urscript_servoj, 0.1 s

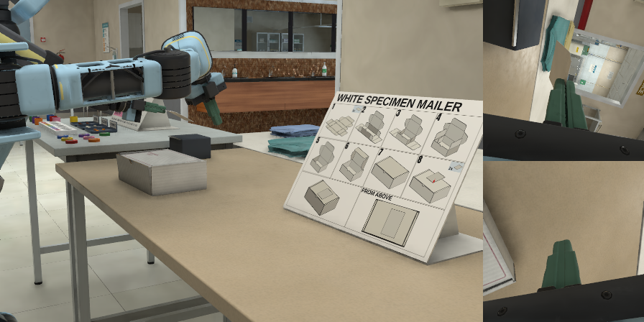R joints 126 8 -81 67 70 -88 -32, 673 -28 173, 41 -1 -91, 91 -1 41, 0. L joints 136 62 -118 113 3 -45 10, 669 318 181, 97 -5 -22, 22 -1 98, 0. Torso joints 345. Base. Camera -129 -1356 331, 55 82 -17, 83 -55 0
servoj([2.1941, 0.1435, -1.4133, 1.1666, 1.2136, -1.5364, -0.5585]) # right
rq_move(255) # right
servoj([2.3822, 1.0837, -2.0582, 1.9789, 0.0451, -0.7856, 0.1804]) # left
rq_move(254) # left
set_torso([0.345])
set_base([0.000, 0.000, 0.0000])

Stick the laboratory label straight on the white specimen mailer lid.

servoj([2.2147, 0.1502, -1.4139, 1.1862, 1.2608, -1.5707, -0.5481]) # right
servoj([2.3956, 1.0786, -2.0473, 2.0746, 0.0803, -0.8805, 0.1637]) # left
rq_move(245) # left
set_torso([0.341])
